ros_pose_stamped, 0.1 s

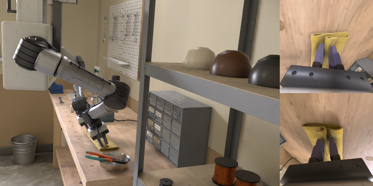R 339 113 34, 40 12 -91, -87 -26 -42, 17. L 268 343 34, 40 12 -91, 87 25 42, 17. Base. Camera 268 -1371 608, 16 97 -19, 99 -15 7
right_pose: {position: {x: 0.3385, y: 0.1127, z: 0.0340}, orientation: {x: -0.783, y: 0.584, z: -0.128, w: 0.171}}
right_gripper: {position: 0.0170}
left_pose: {position: {x: 0.2681, y: 0.3426, z: 0.0341}, orientation: {x: 0.586, y: 0.782, z: 0.173, w: 0.125}}
left_gripper: {position: 0.0171}
base: {forward: 0.0000, left: 0.0000, turn_left: 0.000}

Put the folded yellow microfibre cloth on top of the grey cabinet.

right_pose: {position: {x: 0.3362, y: 0.1122, z: 0.0342}, orientation: {x: -0.786, y: 0.587, z: -0.116, w: 0.157}}
right_gripper: {position: 0.0310}
left_pose: {position: {x: 0.2657, y: 0.3422, z: 0.0343}, orientation: {x: 0.588, y: 0.785, z: 0.155, w: 0.117}}
left_gripper: {position: 0.0311}
base: {forward: -0.0001, left: 0.0002, turn_left: 0.000}
